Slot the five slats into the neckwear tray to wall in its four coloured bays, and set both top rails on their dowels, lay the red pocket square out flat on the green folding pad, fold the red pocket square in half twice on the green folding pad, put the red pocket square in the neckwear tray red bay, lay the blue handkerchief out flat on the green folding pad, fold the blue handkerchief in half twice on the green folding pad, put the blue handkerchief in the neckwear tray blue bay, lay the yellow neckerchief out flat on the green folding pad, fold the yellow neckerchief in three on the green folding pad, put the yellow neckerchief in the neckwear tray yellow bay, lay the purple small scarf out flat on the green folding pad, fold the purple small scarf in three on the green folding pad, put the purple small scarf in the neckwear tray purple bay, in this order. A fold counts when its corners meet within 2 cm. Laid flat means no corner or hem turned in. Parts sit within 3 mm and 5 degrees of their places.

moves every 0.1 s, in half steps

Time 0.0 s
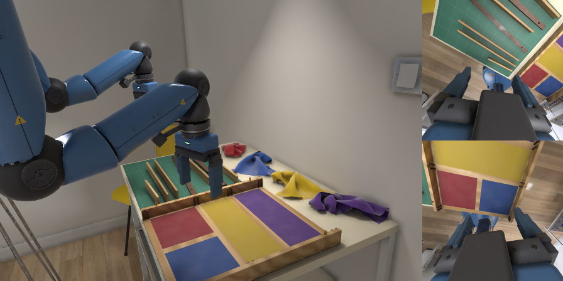C518 R487578398500600500571500430094e432537343 L439559502500600500571500430094e385525448

hold
B501503499
B503509495
L499500501 B506518490
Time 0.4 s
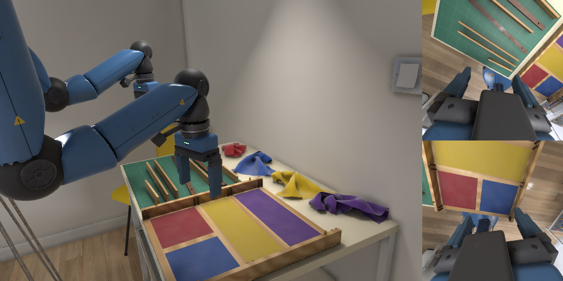C518 R487578399500600500570500429094e431537344 L440559503500600501570501429094e385525450

B510527485
B513536481
B516543477
B518549473
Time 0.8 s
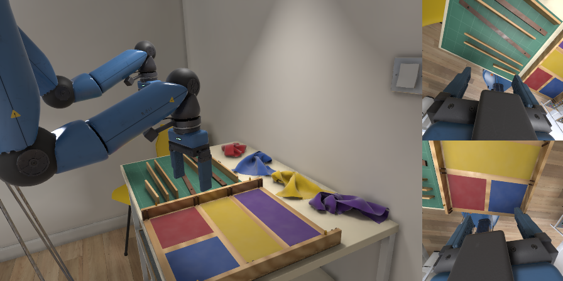C518 R481578409500600500566500425094e424537356 L441559516500600500566500425094e383525464

B521554470
B522558468
B523560467
B524562466
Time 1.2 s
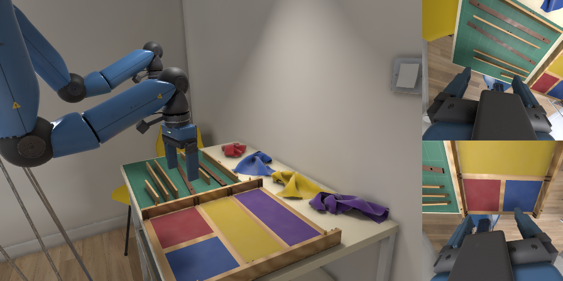C518 R475578422500600500559500419094e412537376 L444559532500600500559500419094e382525487

B524563465
B523562466
B523560467
B522556469
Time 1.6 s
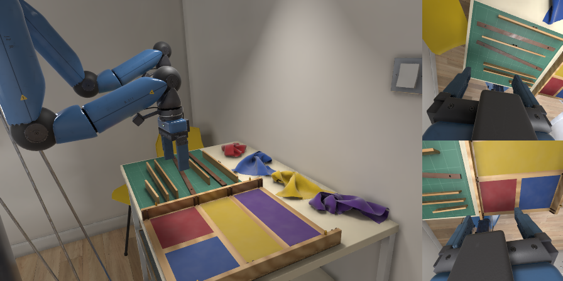C518 R468578441500600500549500413094e401537399 L450559553500600500549500413094e384525513

B519551472
B516544476
B514538479
B511530483
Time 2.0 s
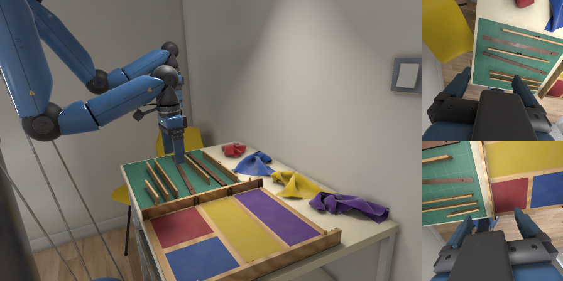C518 R466578452500600500543500410094e395537417 L456560566500600500543500410094e386525532

B508522488
B504513493
hold
hold
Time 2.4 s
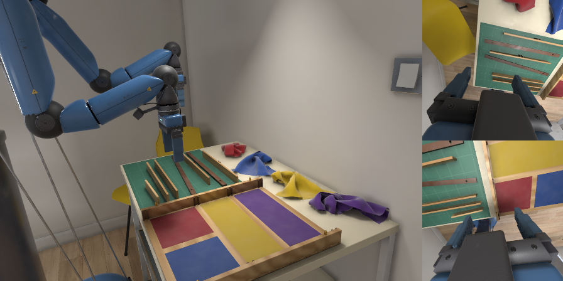C518 R465578455500600500541500409094e394537423 L457560569500600500541500409094e387525538

R494498503500506500500 L487498505500496500500 B500500500
R492496517500512500500 L476502524500492500500
R489494533500518500500 L462506544500486500500
R485492543500522500500 L450508558500482500500
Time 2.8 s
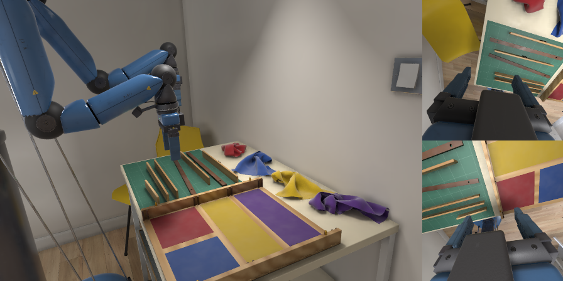C518 R463578459500600500531500405094e394537423 L451560575500600500548500412094e385526539

R481492548500526500500 L443508562500480500500
R480492546500528500500 L442508561500480500500
R482490543500528500500 L441506559501478501500
R482490543503528500500 L442506561501478501500
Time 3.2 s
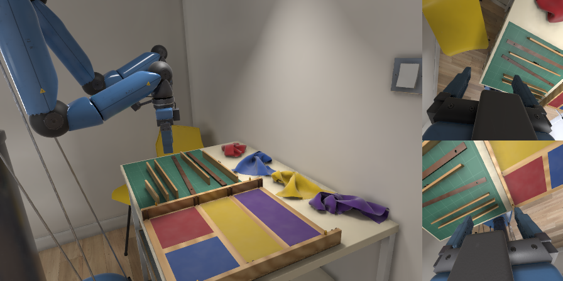C518 R459576470501600499510499401094e396537425 L438562589500600500562500421094e378528543

R481492545501528501500 L441508562500478500500
R481492548500528500500 L438510565500478500500
R481492550500528500500 L437510567501478501500
R483492549501528501500 L436508564501478501500
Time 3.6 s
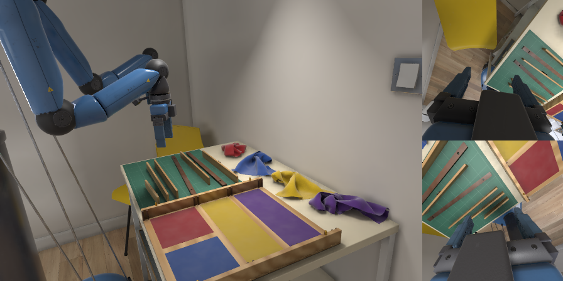C518 R455574479500600499491499400094e398536428 L426564602500600500573500431094e373528547

R482492546501528501500 L439508561501480501500
R481492545500528500500 L441508559501480501500
R481492545501528499500 L438506557501478499500
R482490546501528499460 L432506551501478499500
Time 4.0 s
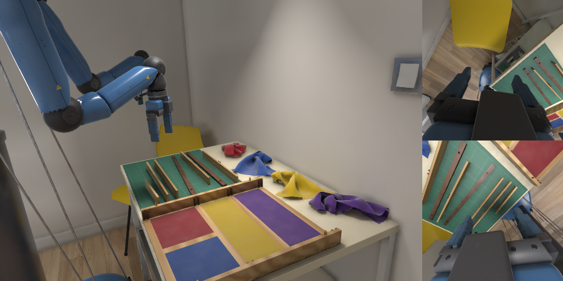C518 R451573490501600500469500405094e400536432 L413566615500600500583500444094e368528552

R481490548501530501460 L425506540501478501500
R481490548501530501460 L422504529501480501500
R481492548500528500500 L418500522500480500500
R481492545500528500460 L414500517500480500500
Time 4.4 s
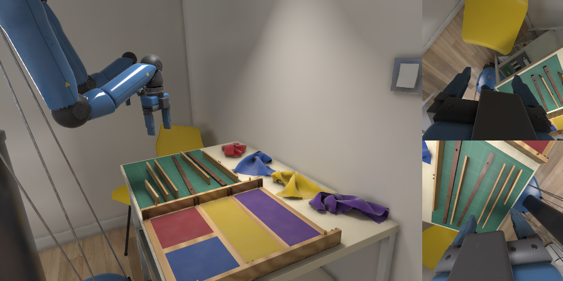C518 R447571502500600499447500415070e402535438 L393566623500600501592500460094e362529553

R481492545501528501460 L414502514501480501500
R482490546501528501463 L413502515500478503500
R481490548500528500500 L413500515499478501500
R483490549500528500500 L413502515500480500500
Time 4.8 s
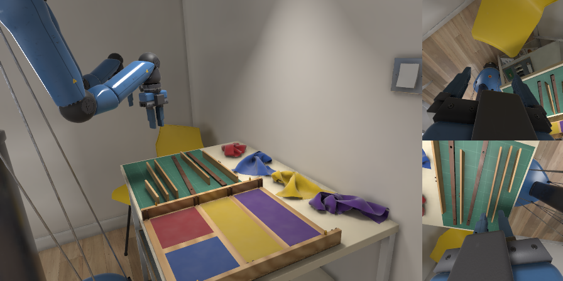C518 R443569512500600499429499429026e404533445 L374567627500600500597500475094e355530552

R482492546501528499500 L414502517500480500500
R481492545501528499500 L414502517500480500500
R480492546501528501500 L413500515501480501500
R481492545501528501500 L414500514500480503500
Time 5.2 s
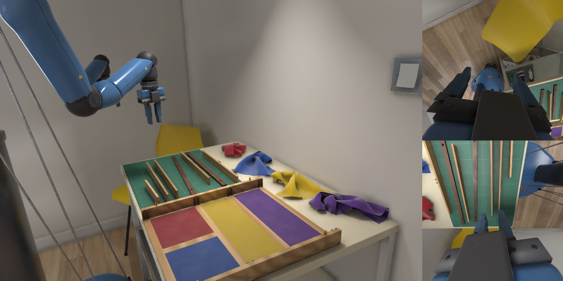C518 R438567523500600500416500446026e405530452 L354567631500600501600500491094e349531553

R485492540500524500500 L426500513499482501500
R489492533500520500500 L438500511500484500500
R490494526500516500500 L454500509501488501500
R494496519500512500500 L468500506501492501500
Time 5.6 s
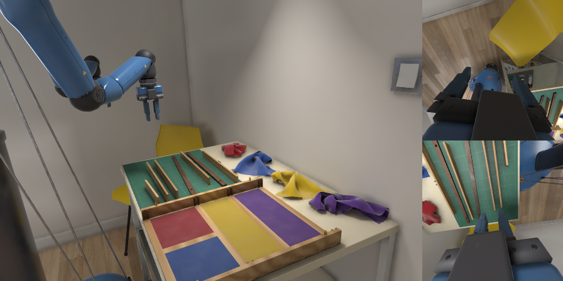C518 R436566530500600499409500459026e406528458 L342568633500600500600500502094e345530555

R498498509 L483498504
L494498500
hold
hold
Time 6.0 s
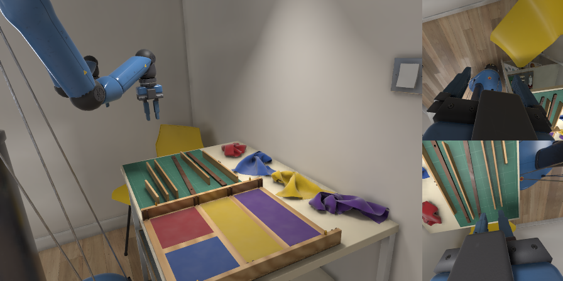C518 R436566530500600499408500461026e406527459 L341568633499600501600501502094e344530556

hold
R500506500e500508497 L500506500e500506503
R500516500e500518497 L500518500e500516503
R500528500e499530499 L500528500e500528503
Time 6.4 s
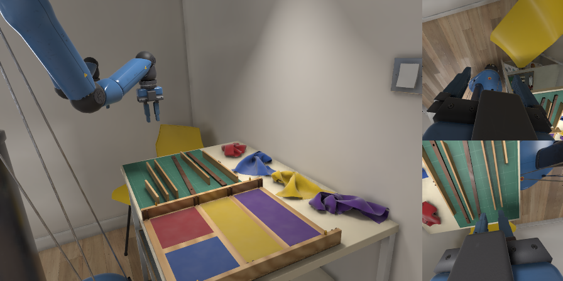C518 R436568530500600500408500460026e406529459 L341570633499600501600501502094e344531556

R500538500e499538499 L500538500e500538500
R500548500e500544497 L500548500e500542500
R500550500e498544496 L500550500e500542500
R500546500e500542497 L500546500e500542500
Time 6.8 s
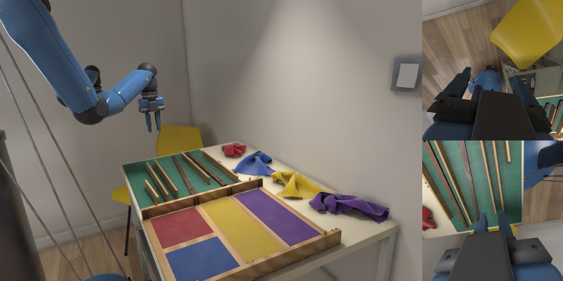C518 R436579530500600500408500460026e406538459 L341581633499600501600501502094e344540556

R500542500e500542497 L500542497e500540500
R500540500e500542497 L500540497e500540500
R499540499e500542497 L500540500e499540501
R500538500e499542499 L500536500e500540503
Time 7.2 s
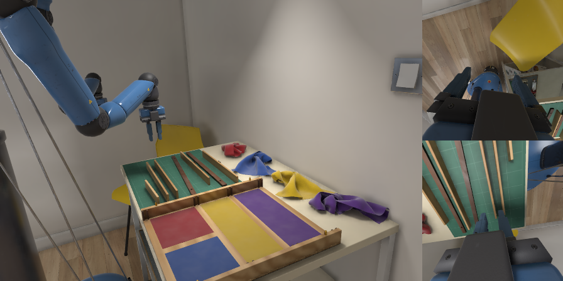C518 R436588530500600500408500460026e406547459 L341590633499600501600501502094e344549555

R500536500e500542500 L500536500e500540503
R500540500e500542497 L500542500e499540501
R500542500e500542497 L500542500e500540500
R500540500e499542499 L500540500e500540500
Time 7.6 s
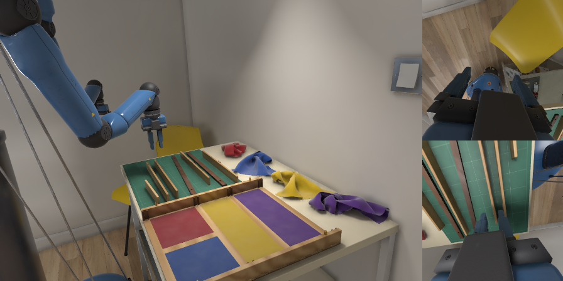C518 R436597530500600500408500460026e406556459 L341599633499600501600501502094e344558555

R500538500e500542500 L500538500e500540503
R500540500e499542499 L500540500e499540501
R500540500e500542497 L500538500e500540500
R500534500e500540500 L499532499e500540503
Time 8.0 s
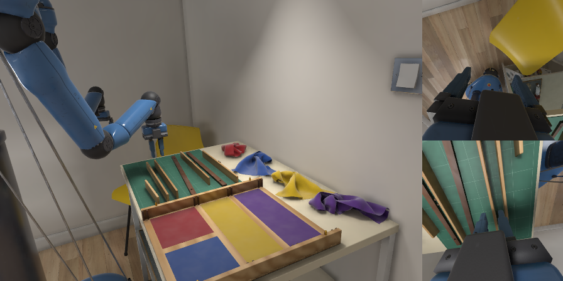C518 R436606530500600500408500460026e406565459 L341608633499600501600501502094e344568555

R500522500e501536501 L499522499e500534503
L500510500
hold
hold
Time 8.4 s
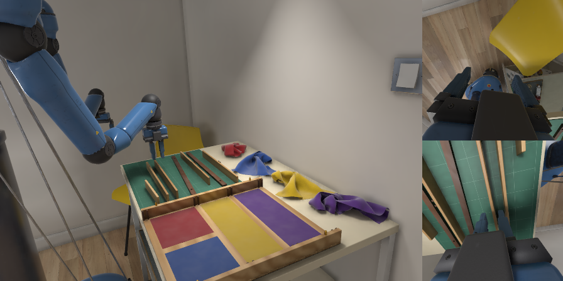C518 R436608530500600500408500460026e406570459 L341610633499600501600501502094e344572556

hold
hold
R500508500
R499516499
R499524499
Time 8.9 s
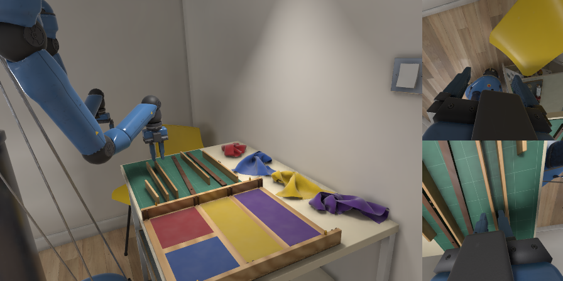C518 R436610530500600499408500460026e406570459 L341610633499600501600501502094e344572556

R500530500
R500532500
R500532500503500500500
R499534499
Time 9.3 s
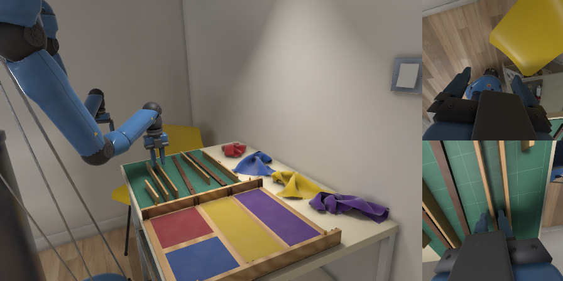C518 R436616530500600500408500460026e405571457 L341610633499600501600501502094e344572556

R499532499
R500524500500498500500
R500514500
hold
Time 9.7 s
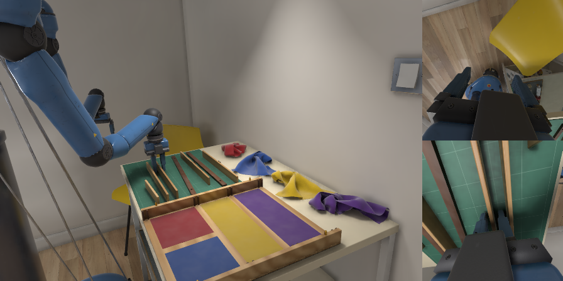C518 R436622530500600500409500460026e405571457 L341610633499600501600501502094e344572556

hold
hold
R500500500500500500474
hold
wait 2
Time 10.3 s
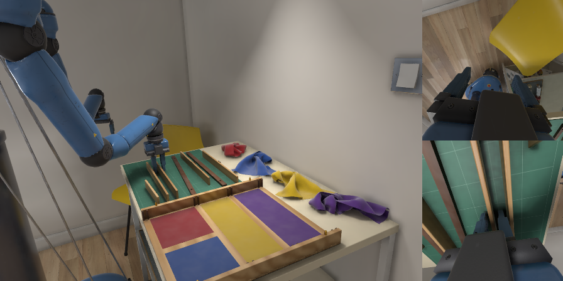C518 R436622530500600500409500460018e405571457 L341610633499600501600501502094e344572556

hold
hold
hold
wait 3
R500490500
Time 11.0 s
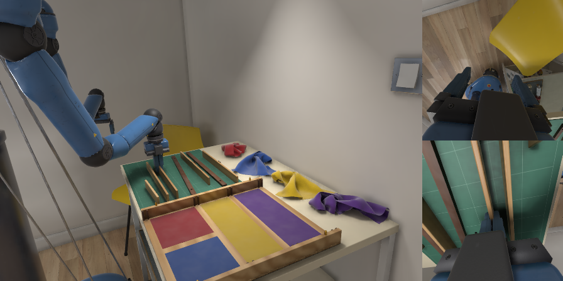C518 R436622530500600500409500460007e405571457 L341610633499600501600501502094e344572556

R499478499
R501466499
R501460499
R504454498
